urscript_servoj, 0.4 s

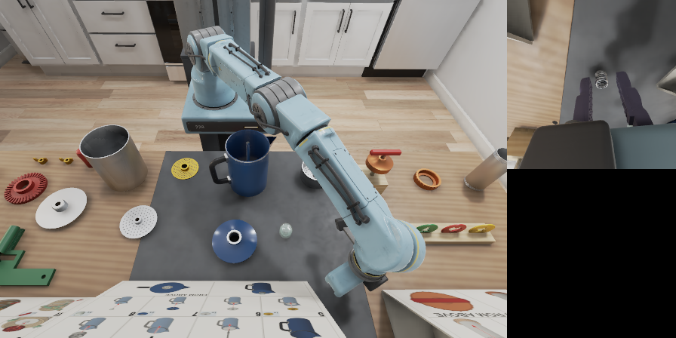R joints -28 77 6 31 -32 87 -23, 689 359 26, 0 0 -100, 48 -88 0, 30. Torso joints 530. Camera 844 136 615, -61 1 -79, 0 100 1
servoj([-0.4912, 1.3385, 0.1106, 0.5357, -0.5498, 1.5139, -0.3933])
rq_move(150)
set_torso([0.530])

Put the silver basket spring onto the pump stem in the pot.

servoj([-0.4895, 1.3483, 0.1105, 0.5262, -0.5495, 1.5127, -0.3954])
